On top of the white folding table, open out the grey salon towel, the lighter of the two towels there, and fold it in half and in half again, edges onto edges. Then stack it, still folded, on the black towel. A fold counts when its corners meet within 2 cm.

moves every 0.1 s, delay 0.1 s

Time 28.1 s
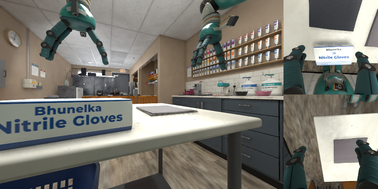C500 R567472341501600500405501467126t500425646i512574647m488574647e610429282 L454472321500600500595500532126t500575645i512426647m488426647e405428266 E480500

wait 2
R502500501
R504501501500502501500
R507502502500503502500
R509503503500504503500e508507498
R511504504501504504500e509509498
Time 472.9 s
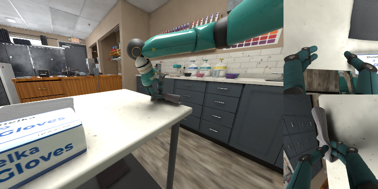C515 R520532366545581537438558448002t500486646i512505648m488505647e567473339 L380489257480595523576500565070t500544646i512458647m488457647e379468179 E460514

R479501482e477495503
R479500482e477495502
R479499483501500500500e476493502
R479503482e476494502
R479501482e474493500
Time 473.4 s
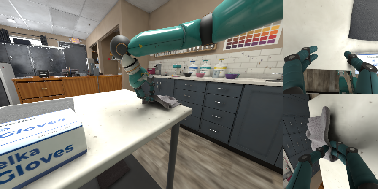C515 R508530355544581538439559447002t500486646i512505648m488505647e555467340 L381487255480595522575500566070t500544646i512458647m488457647e381465176 E460514

R479499483500500500500e473491498
R480501483e474492498
R483501485e478492498
R486501488500500500500e481491497
R490500492e485491497
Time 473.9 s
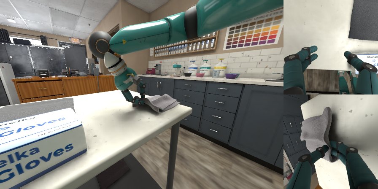C515 R498533347545581538438559448002t500486646i512505648m488505647e541466340 L380489257480595523576500565070t500544646i512458647m488457647e379468179 E460514

R493500495e490494498
R497500497e495498499
R498499499e498498499
hold
hold
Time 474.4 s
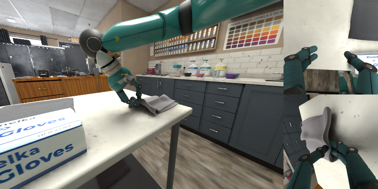C515 R495533344545581538438559448002t500486646i512505648m488505647e537463339 L380489257480595523576500565070t500544646i512458647m488457647e379467178 E460514

hold
hold
R500503500
R500506499e496498499
R499508499e494496499
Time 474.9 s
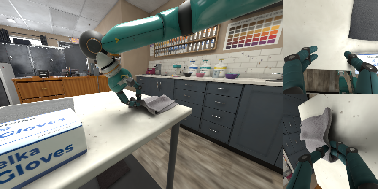C515 R495531343545581538439559447002t500486646i512505648m488505647e536460338 L381487255480595522575500566070t500544646i512458647m488457647e381465176 E460514

R498506500e495497499
R500504500e497499499
hold
hold
hold
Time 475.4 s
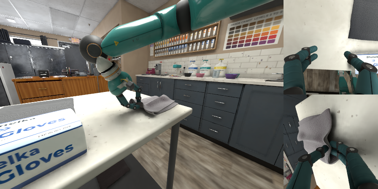C515 R494534343545581538439559447002t500486646i512505648m488505647e534459338 L381486255480595522575500566070t500544646i512458647m488457647e381465176 E460514

hold
R499500499t500513494i500489495m500492496
R498500499501500500500t500503497i500500498m500502499
R497499499t500487499i500519499m500519500
R498498499t500478499i500530499m500525500
R497498498t500477500i500530499m500527500
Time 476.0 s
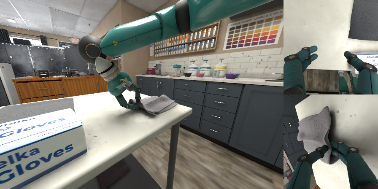C515 R494534343545580539439560448007t500484645i512508647m488509646e534459338 L381486255480595522575500566070t500544646i512458647m488457647e381465176 E460514

R497498497t500486500i500518499
R495497495t500495500i500507500m500509500
R494497494
R493497494
R492497494e490494497
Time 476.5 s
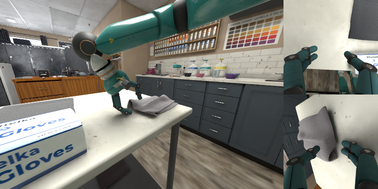C515 R491532341545580539439560448056t500463645i512536647m488535646e532459337 L381486255480595522575500566070t500544646i512458647m488457647e381465176 E460514

R492495493e489489496
R493492494499500500500e492489496
R496486498497499503500
R501480502495499506500
R507477507493500509500
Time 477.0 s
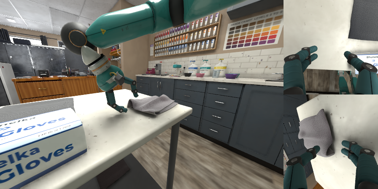C515 R488531339544582537438558447056t500463645i512536647m488535647e529457336 L380489257480595523576500565070t500544646i512458647m488457647e379467178 E460514

R510473512491500511500
R514475518490500511500
R518479523490500511500
R521482526490500511500
R523482527490500512500
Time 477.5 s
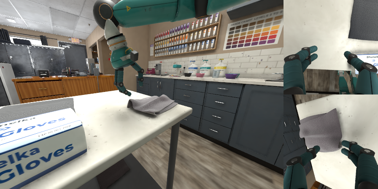C515 R493515345526594523429535439056t500463645i512536647m488536647e550448337 L381486255480595522575500566070t500544646i512458647m488457647e381465176 E460514

R523482527490500512500
R522483526491500511500
R518487523492500509500
R515489518494500507500
R511492513496500505500
